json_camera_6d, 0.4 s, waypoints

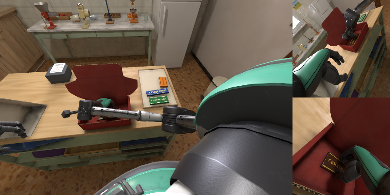R -222 86 629, 14 61 78, -13 -77 62, 37, tips 15 21 124, 21 74 125, 4 71 124, -13 70 122, -28 72 109. L -446 148 376, 4 55 84, -46 75 -47, 36, tips 15 -22 124, 24 -72 126, 6 -72 125, -10 -40 66, -21 -39 60. Base. Head -35 48. Camera 1390, 2 -64 -77
{"right": {"position": [-0.222, 0.086, 0.629], "rotation": [-0.982, 0.185, 0.030, -0.126, -0.773, 0.622], "gripper": 0.037, "thumb": [0.015, 0.021, 0.124], "index": [0.021, 0.074, 0.125], "middle": [0.004, 0.071, 0.124], "ring": [-0.013, 0.070, 0.122], "little": [-0.028, 0.072, 0.109]}, "left": {"position": [-0.446, 0.148, 0.376], "rotation": [0.888, 0.365, -0.279, -0.458, 0.754, -0.471], "gripper": 0.036, "thumb": [0.015, -0.022, 0.124], "index": [0.024, -0.072, 0.126], "middle": [0.006, -0.072, 0.125], "ring": [-0.010, -0.040, 0.066], "little": [-0.021, -0.039, 0.060]}, "base": [0.000, 0.000, 0.000], "head": [-0.604, 0.838]}

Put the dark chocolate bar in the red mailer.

{"right": {"position": [-0.222, 0.086, 0.629], "rotation": [-0.982, 0.185, 0.030, -0.126, -0.773, 0.622], "gripper": 0.067, "thumb": [0.015, 0.005, 0.125], "index": [0.021, 0.088, 0.125], "middle": [0.004, 0.089, 0.126], "ring": [-0.013, 0.090, 0.122], "little": [-0.028, 0.091, 0.109]}, "left": {"position": [-0.446, 0.148, 0.376], "rotation": [0.888, 0.365, -0.279, -0.458, 0.754, -0.471], "gripper": 0.036, "thumb": [0.015, -0.022, 0.124], "index": [0.024, -0.073, 0.125], "middle": [0.006, -0.073, 0.125], "ring": [-0.010, -0.040, 0.066], "little": [-0.021, -0.039, 0.060]}, "base": [0.000, 0.000, 0.000], "head": [-0.603, 0.838]}
